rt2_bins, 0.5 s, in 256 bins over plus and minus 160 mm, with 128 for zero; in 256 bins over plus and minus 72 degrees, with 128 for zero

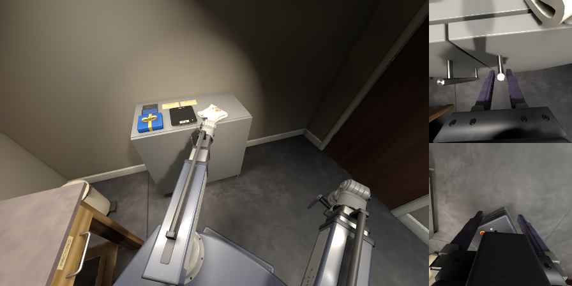R 466 -276 674, 0 0 -100, -53 -85 0, 80. L 629 425 703, 34 34 -88, 70 -71 0, 26. Camera 32 39 1377, 63 33 -70, 47 -88 0

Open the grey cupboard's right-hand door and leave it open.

0 128 128 128 128 128 128 0 129 128 127 127 129 128 224
